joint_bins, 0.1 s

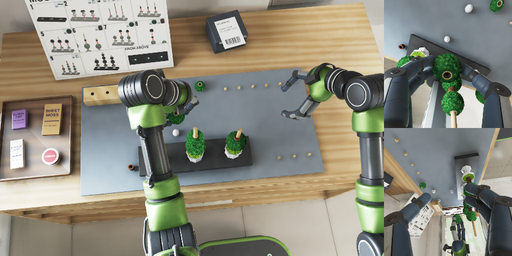R joints -2 8 110 18 -72 -160, 570 -100 242, 4 50 -87, -100 8 0, 56, tips 0 -37 146, 12 36 147, -12 36 147. L joints 6 16 98 39 -101 115, 573 202 213, 0 1 -100, 32 -95 0, 40, tips 0 28 145, 12 -28 147, -12 -28 146. Torso joints 716. Camera 230 193 1082, 33 -3 -94, -11 -99 -1

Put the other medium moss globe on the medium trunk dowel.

128 128 128 128 128 128 114 128 128 128 128 128 128 128 128 128 120 129 133 126 128 138 50 128 128 128 128 128 128 128 128 128 128
